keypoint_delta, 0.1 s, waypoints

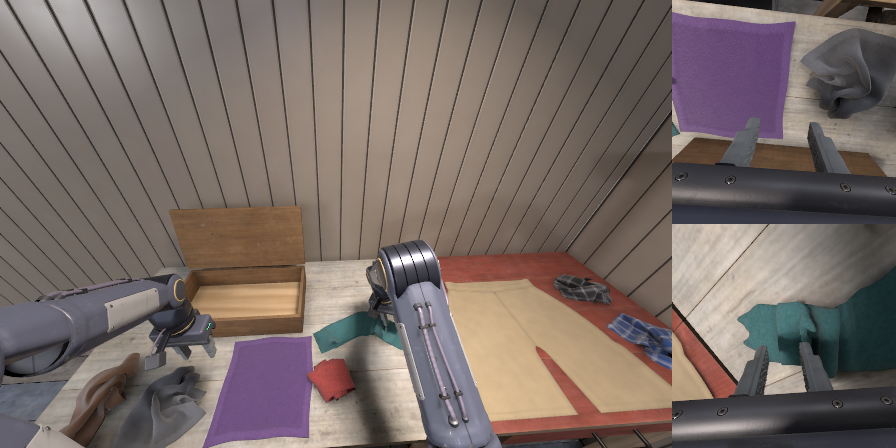R 198 736 460, 27 95 -14, -83 31 46, 32. L -338 575 282, 1 100 0, -100 1 -7, 51. Base. Camera 796, 0 56 83, 100 0 0

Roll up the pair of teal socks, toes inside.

R533492482476515514473502515 L501500500499499500499500501 B500500500
